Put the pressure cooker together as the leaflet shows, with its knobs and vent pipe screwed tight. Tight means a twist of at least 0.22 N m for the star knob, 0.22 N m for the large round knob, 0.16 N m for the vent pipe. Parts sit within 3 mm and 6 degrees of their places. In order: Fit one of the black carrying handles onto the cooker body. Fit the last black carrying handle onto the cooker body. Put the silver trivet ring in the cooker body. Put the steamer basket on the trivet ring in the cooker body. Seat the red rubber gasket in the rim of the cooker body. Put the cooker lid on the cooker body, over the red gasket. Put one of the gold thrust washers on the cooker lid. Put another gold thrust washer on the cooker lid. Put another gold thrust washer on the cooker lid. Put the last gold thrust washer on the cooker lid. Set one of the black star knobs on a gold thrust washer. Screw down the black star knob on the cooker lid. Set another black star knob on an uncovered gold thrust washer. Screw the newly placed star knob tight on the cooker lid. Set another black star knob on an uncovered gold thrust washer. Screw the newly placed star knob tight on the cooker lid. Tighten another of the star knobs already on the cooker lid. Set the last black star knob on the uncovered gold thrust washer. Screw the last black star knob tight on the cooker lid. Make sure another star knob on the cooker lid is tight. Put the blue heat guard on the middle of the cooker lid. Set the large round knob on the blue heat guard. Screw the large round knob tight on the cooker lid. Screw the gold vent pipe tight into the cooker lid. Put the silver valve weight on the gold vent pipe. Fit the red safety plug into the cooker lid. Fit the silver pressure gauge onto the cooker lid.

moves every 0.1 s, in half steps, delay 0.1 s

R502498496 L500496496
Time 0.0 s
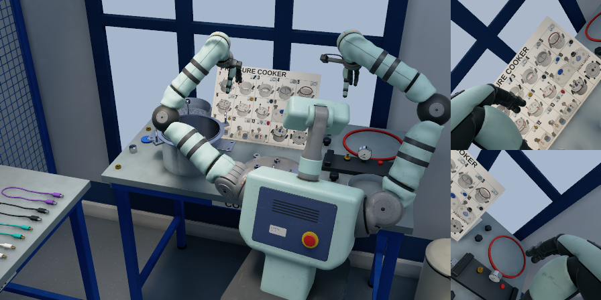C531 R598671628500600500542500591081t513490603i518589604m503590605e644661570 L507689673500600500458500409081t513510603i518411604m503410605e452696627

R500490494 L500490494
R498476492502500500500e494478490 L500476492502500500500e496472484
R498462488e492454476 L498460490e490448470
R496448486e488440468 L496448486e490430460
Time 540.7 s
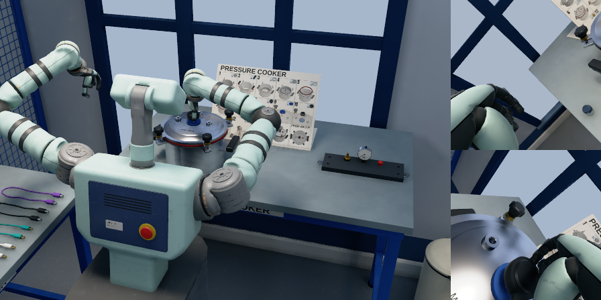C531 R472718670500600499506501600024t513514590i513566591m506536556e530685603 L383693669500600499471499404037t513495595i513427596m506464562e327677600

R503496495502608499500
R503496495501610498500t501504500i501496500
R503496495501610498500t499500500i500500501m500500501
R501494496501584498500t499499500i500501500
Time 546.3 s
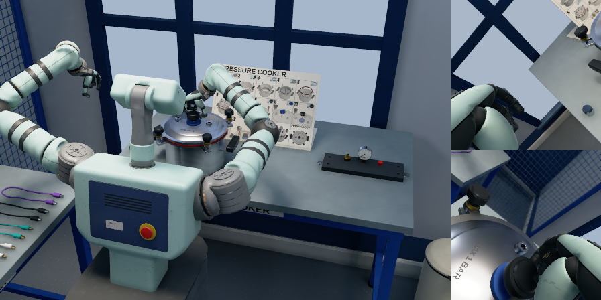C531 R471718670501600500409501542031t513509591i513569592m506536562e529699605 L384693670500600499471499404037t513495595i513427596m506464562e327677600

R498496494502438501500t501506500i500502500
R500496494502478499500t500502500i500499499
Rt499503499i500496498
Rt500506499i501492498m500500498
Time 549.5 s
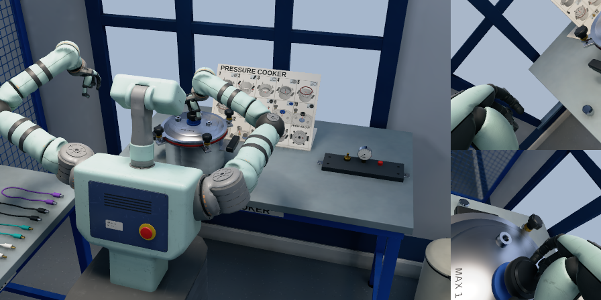C531 R471718670502600499451502587031t513509591i513570592m506536559e535694602 L383693669500600499471499404037t513495595i513427596m506464562e327678600

R500496500501392502500t500502499i501497499
R499498498501392502500t500505499i501495499
R499498496501398502500
R498496494502438501500t500505500i499500500
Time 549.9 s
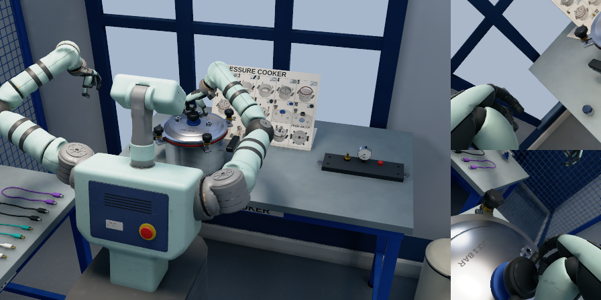C531 R471718670500600500402500522028t513511591i513568591m506536562e525699607 L383693670500600499471499404037t513495595i513427596m506464562e327678600

R500496494502486499500t500501500i500498500
R503496495499544498500t500504499i501495499m500500498
R505496496499590498500t500508499i501492498m500500497
R505496494502606499500
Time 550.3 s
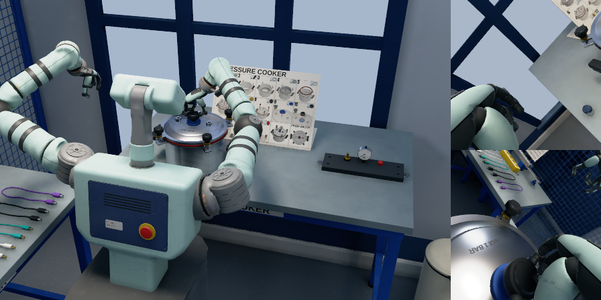C531 R471718670500600500400500509026t513512591i513566591m506536562e521698608 L383694670500600499471499404037t513495595i513427596m506464562e327677600

R503496495502610499500t501508499i501492498m500500497
R503496495501610502500m500500497
R503496495502610501500
R503496495502608501500m500500497
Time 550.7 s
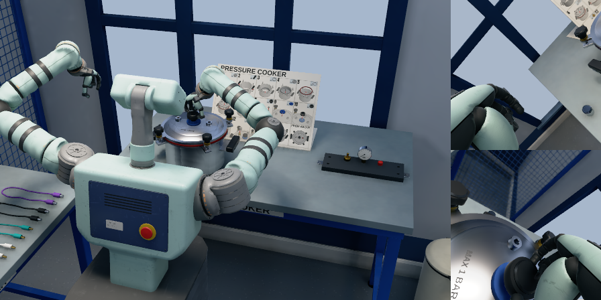C531 R471718670501600499438501579025t512514591i513566591m506536558e535695602 L383693669500600499471499404037t513495595i513427596m506464562e327678600

R503496495502610501500
R501496496502610499500
R501496496502610499500m500501498
R501496496502610499500
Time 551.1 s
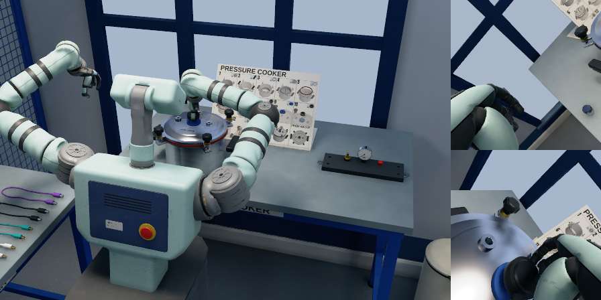C531 R472718669500600499516501599025t513514591i514566591m506536555e528681602 L383693669500600499471499404037t513495595i513427596m506464562e327678600

R501496496501610498500t501506499i500494499m500500499
R503496495501610498500t500502500i500498500m500499501
R503496497501602498500t500499500i500501500
R501494498503564497500t499499500
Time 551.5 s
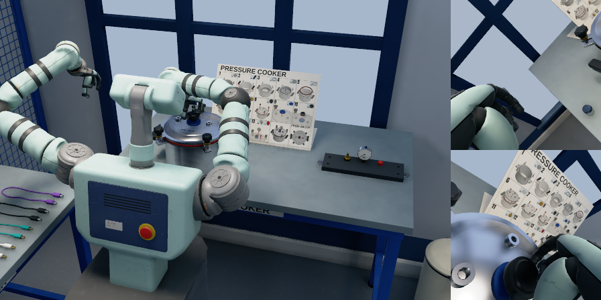C531 R471718669499600498584502554025t513513591i513566591m506537554e506670603 L383694670500600499471499404037t513495595i513427596m506464562e327678600

Rt499499500i500502500
Rt500498500i500502500
R505496494500500500500t500497501i500502501
hold
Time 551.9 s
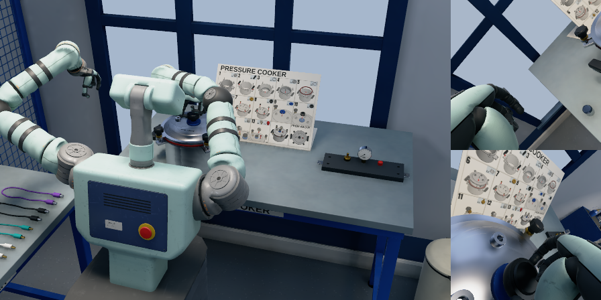C531 R471718669500600500596500529028t512511591i513568591m506536555e496670603 L384693670500600499471499404037t513495595i513427596m506464562e327678600

Ri500501500
R501498498500492500500m500500502
R503500497500454500500t501500500m500500504
R503498497500414500500m500500505e600512505
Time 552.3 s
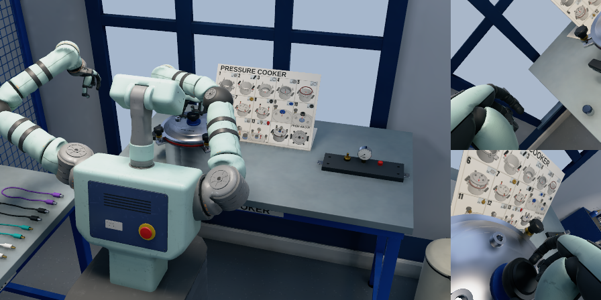C531 R471718669500600499595500531031t512509592i513570591m506536555e496670603 L383694670500600499471499404037t513495595i513427596m506464562e327678600

R503496497501394502500i499500501m500500505
R504496499501390502500
R502496499501392502500
R502496499501392502500
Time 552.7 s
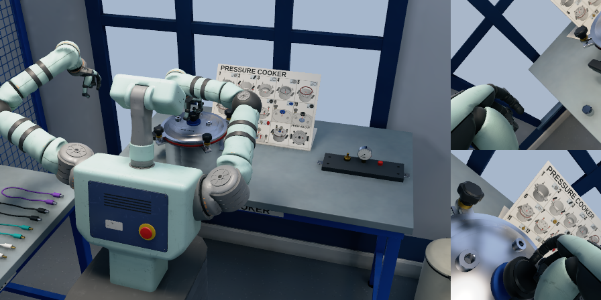C531 R472718669501600499550500587031t513509592i513570592m506536561e520675603 L384693669500600499471499404037t513495595i513427596m506464562e327678600

R502498499501390502500m500501501
R502498499500390500500
R502498499501392502500
R500498500499392502500
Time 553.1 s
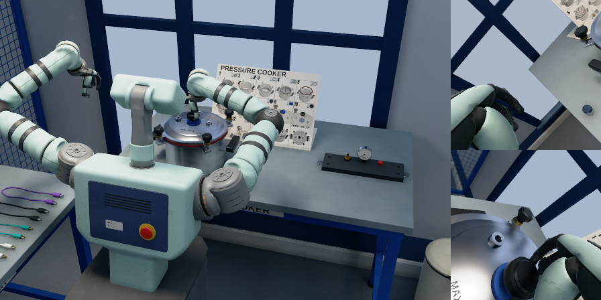C531 R472718670501600500469501595032t513509592i513570592m506537562e535690602 L383693670500600499471499404037t513495595i513427596m506464562e327678600

R500498500499392502500
R499498498499392502500t500502499i500498499
R498498499501390502500t501504499i501496499
R497498497501398502500t500504499i500499500
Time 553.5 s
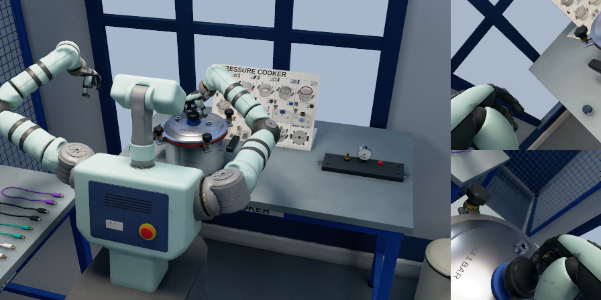C531 R472718670500600499409501542031t513509591i513569592m506537563e530699605 L384693670500600499471499404037t513495595i513427596m506464562e327678600

R498498494502438499500t501506499i500502500
R500498494501486498500t499501499i500498499
R503496495499542498500t500504499i501494498m500500498
R503496497499588498500t500507499i501491498m500500497
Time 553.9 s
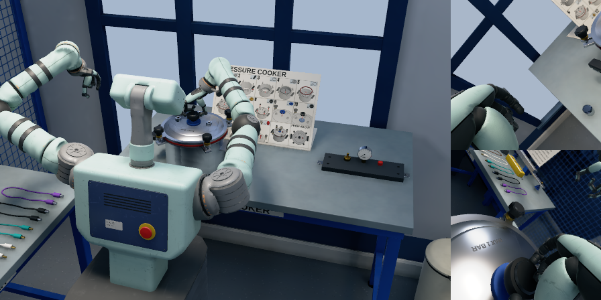C531 R471718670499600500400499495028t514512591i513569592m506537563e517697608 L383694670500600499471499404037t513495595i513427596m506464562e327678600

R505496494502606499500t501508499
R505496494502610499500t501508499i501492499m500500497
R503496495502610499500
R500496494502610501500m500500497
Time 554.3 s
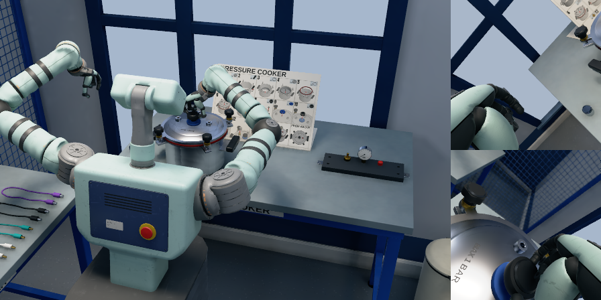C531 R472718670501600499423501564025t512514591i513566591m506537559e534697603 L384693670500600499471499404037t513495595i513427596m506464562e327678600

R500496494502610501500
R501496496501610502500
R501496496502610499500m500500498
R501496496501610498500
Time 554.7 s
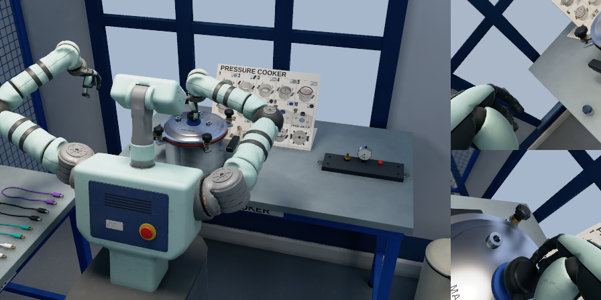C531 R472718670500600499495501600025t512514591i513566591m506537556e532684602 L384693670500600499471499404037t513495595i513427596m506464562e327678600

R501496496501610498500
R501496496501610498500t501506499i500494499m500500498
R501496498501610498500t500502500i500498500m500500499
R503496497503604497500t500499500i500501500m500500501
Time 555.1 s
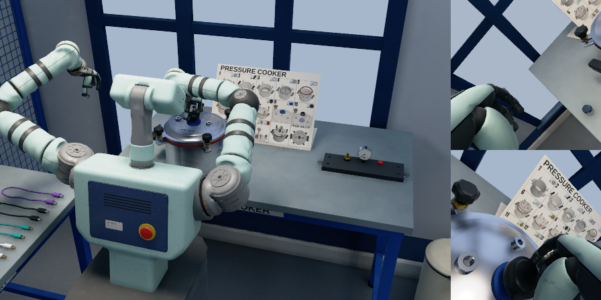C531 R471718669499600498571502571025t513513591i513566591m506537554e512671603 L383693670500600499471499404037t513495595i513427596m506464562e327678600

R503494497503564497500t499499500
R503496497501514498500t499499500i500502500
R506498498500458500500t500498500i500502500
R506496498500414500500t501497501i500502500
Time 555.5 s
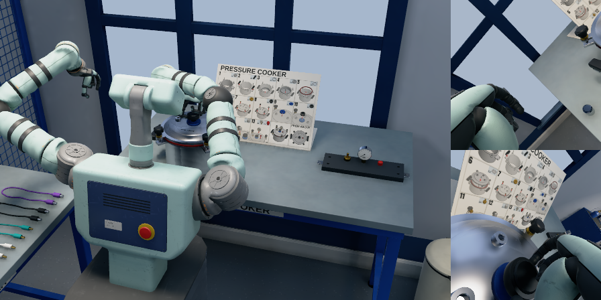C531 R471718669500600499595500531028t511512591i513568591m506537555e496670603 L383694670500600499471499404037t513495595i513427596m506464562e327678600

R505496496502394499500
R503496497502390501500
R500496500501390502500m500500503
R500496500501390502500m500500505
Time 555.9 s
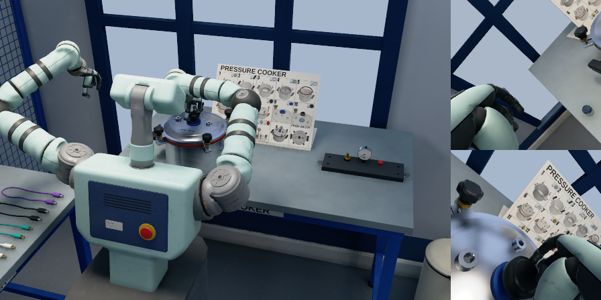C531 R472718669501600499550500587032t512509592i513569591m506537555e520674603 L384693669500600499471499404037t513495595i513427596m506464562e327678600

R502496499501390502500i500501501m500500505
R502496499501390502500m500500504
R502496499501390502500
R502496499501392502500
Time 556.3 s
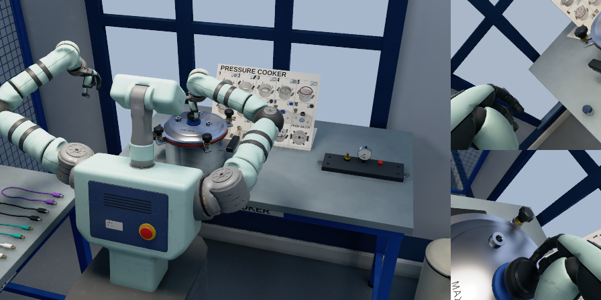C531 R471718670501600499469501595032t512509592i513570592m506537561e535688601 L383693670500600499471499404037t513495595i513427596m506464562e327678600

R500498500501392502500
R498498501501392502500t501502499i500497499
R499498498501392502500t501504498i500495499
R499498496501398502500t501504499
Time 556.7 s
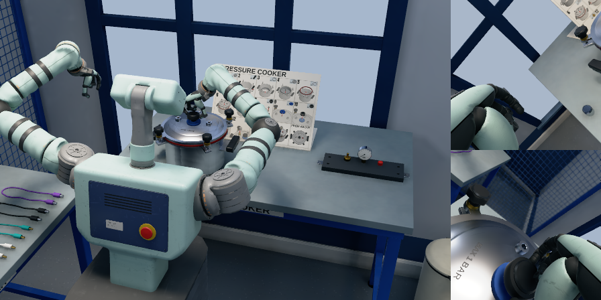C531 R471718670501600500409501542031t512509592i513570592m506537562e530698605 L384693670500600499471499404037t513495595i513427596m506464562e327678600

R498498494502436499500t501505500i500499500
R500498494502478499500t500503500
Ri500497499
Rt500506499i501494499m500500497
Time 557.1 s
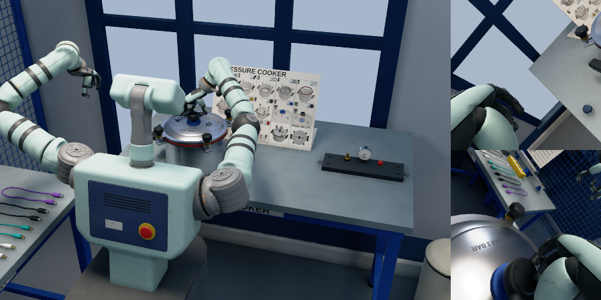C531 R471718670499600500400499494027t514512591i513567591m506537562e517696608 L383694670500600499471499404037t513495595i513427596m506464562e327678600

R501496496499510498500t500508499i501491498
R501496498499548498500
R503496497501588498500t501508498i501492498m500500497
R505496494502604499500
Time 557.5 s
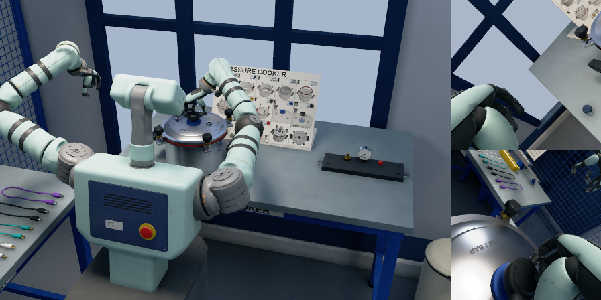C531 R471718670500600500400500510026t513513591i513566591m506537559e522697607 L383694670500600499471499404037t513495595i513427596m506464562e327678600

R505496496501608502500m500500497
R503496497501608502500m500500497
R503496495502608501500e511454488
R503496495502608501500
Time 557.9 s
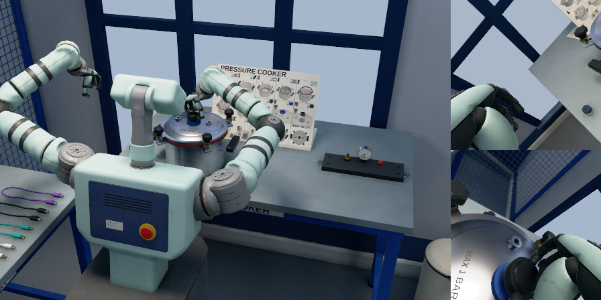C531 R471718670501600499439501579025t514514591i513566591m506537556e536693602 L383693669500600499471499404037t513495595i513427596m506464562e327678600

R503496495500608500500m500501498
R503496495500610500500
R501496496500610500500
R503496495500610500500
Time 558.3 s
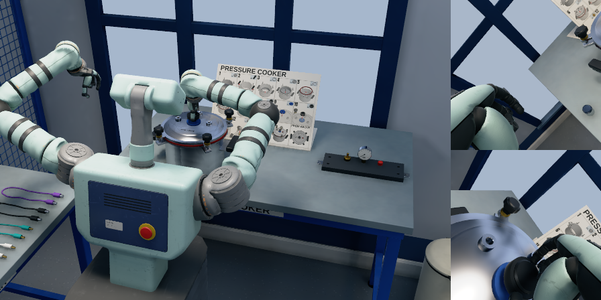C531 R471718669500600499516501599025t514514591i513566591m506538553e529679602 L383694670500600499471499404037t513495595i513427596m506464562e327677600

R503496495501610498500t500505499i501494499
R501496498501608498500t499502500i500498500
R501496498502600499500t499500500i500501500
R503496495502562499500t499499500
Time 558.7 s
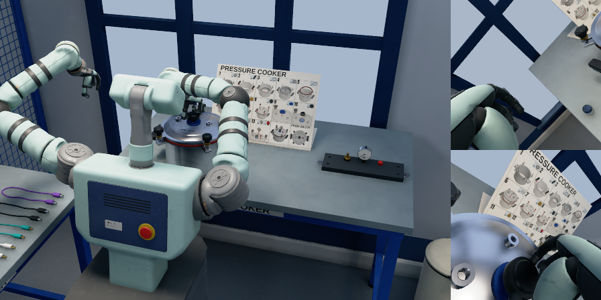C531 R471718669500600499584500554026t514513591i513566591m506538553e505670603 L383694670500600499471499404037t513495595i513427596m506464562e327677600

R503496497500514500500t499499500i499502500
R505498496500458500500t500498500i500502500
R505498496500412500500i500502501
R503496497500392500500t501499500
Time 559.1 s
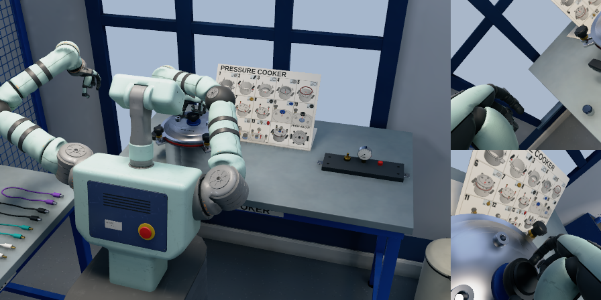C531 R471718669500600499591500542030t513511591i513569591m506538553e500669603 L383694670500600499471499404037t513495595i513427596m506464562e327677600

R501496498501390502500t500499500
R500496500501390502500m500500501
R500496500501390502500m500499504
R500496500501388502500m500498506
